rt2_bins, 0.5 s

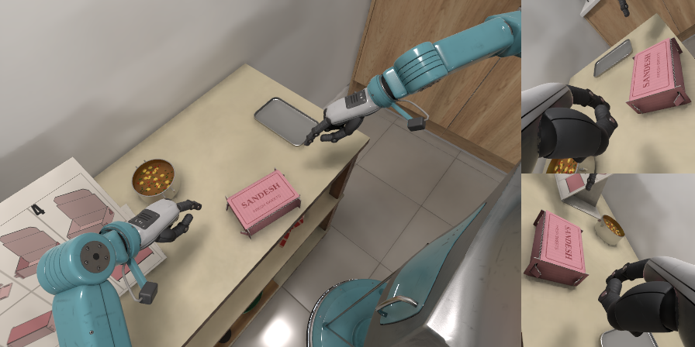R 420 -158 948, 7 5 -100, 76 64 9, 0, tips 32 78 94, 29 110 122, 5 40 64. L 521 229 946, 3 -8 -100, -34 93 -9, 0, tips 33 -78 95, 29 -110 121, 6 -41 64. Base. Camera 240 245 1511, 38 -34 -86, -74 -68 -5

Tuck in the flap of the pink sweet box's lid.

1 128 128 128 128 128 128 255 128 128 128 128 128 128 128 128 128 128 128 128 128 128 128 255 128 128 128 128 128 128 128 128 128 128 128 128
